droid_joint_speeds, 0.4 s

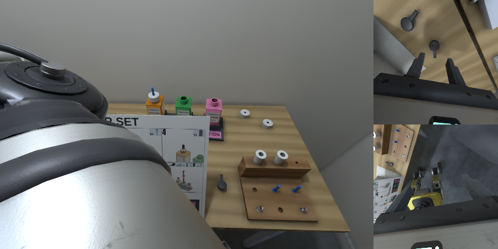R joints 123 51 -81 126 -52 104 -98, 276 -170 404, 0 0 -100, 0 -100 0, 110. L joints 55 141 -128 107 -66 28 -59, -79 550 75, 1 0 -100, 0 100 0, 48. Torso joints 485. Base. Head 52 49. Camera 89 61 535, 41 52 -75, 78 -62 0

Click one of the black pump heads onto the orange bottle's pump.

[0.00, 0.00, 0.00, 0.00, 0.00, 0.00, 0.00, 0.00, 0.02, -0.18, -0.31, -0.04, 0.06, -0.33, 0.24, 0.56, -0.001, 0.000, 0.000, 0.000, 0.00, 0.00]
